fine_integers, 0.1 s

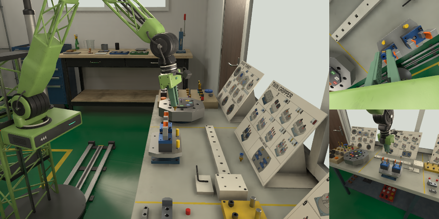R 844 13 196, 19 1 -98, -3 -100 -1, 13. Camera 1154 -875 535, -35 87 -35, 93 37 0
84362,1334,19622,-31191,456,-2940,1271

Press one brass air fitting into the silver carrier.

79769,-119,18922,-30896,-2656,-2895,774
